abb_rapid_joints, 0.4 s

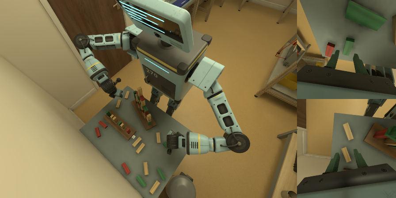R joints 108 48 -122 126 -89 73 54, 289 -231 112, -24 -8 -97, -36 93 1, 44. L joints 61 63 -81 119 -96 92 54, 237 303 48, -46 1 -89, -2 -100 0, 44. Torso joints 507. Base. Camera 534 324 1009, -36 -34 -87, -65 76 -3
T_ROB_R: MoveAbsJ [108.1,47.6,-122.5,125.7,-88.6,73.1,53.5], vmax, fine, tool0;
T_ROB_R: g_MoveTo 44.0;
T_ROB_L: MoveAbsJ [60.6,63.2,-80.6,118.9,-95.7,91.8,53.9], vmax, fine, tool0;
T_ROB_L: g_MoveTo 44.0;
Set_torso [506.8];
Set_base [0.0,0.0,0.0];

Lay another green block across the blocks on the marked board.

T_ROB_L: MoveAbsJ [58.8,61.7,-81.5,116.2,-97.9,89.9,53.0], vmax, fine, tool0;
Set_base [-0.2,0.2,0.0];
